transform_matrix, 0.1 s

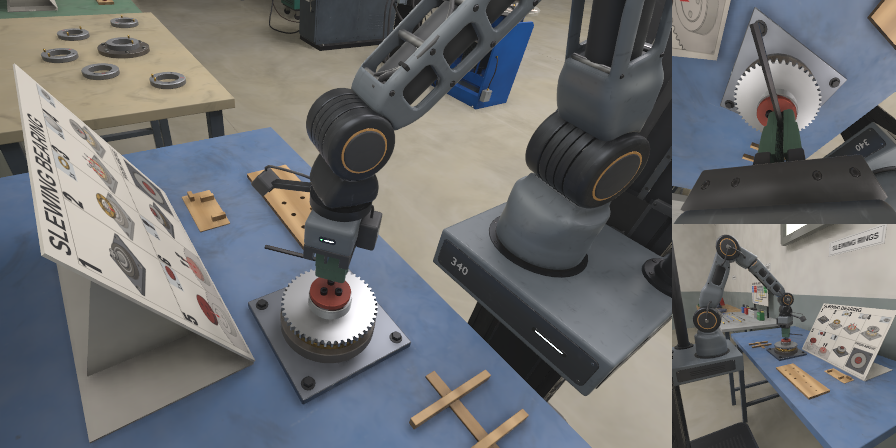R 427 -76 110, 1 -1 -100, -75 -66 0, 5. Base. Camera 652 214 482, -47 -61 -63, -83 55 8
matrix: 0.657 -0.754 0.007 0.427 -0.754 -0.657 -0.009 -0.076 0.011 0.000 -1.000 0.110; gripper: 0.005
base: 0.000 0.000 0.000

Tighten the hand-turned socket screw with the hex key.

matrix: 0.657 -0.754 0.007 0.427 -0.754 -0.657 -0.009 -0.076 0.012 0.000 -1.000 0.108; gripper: 0.000
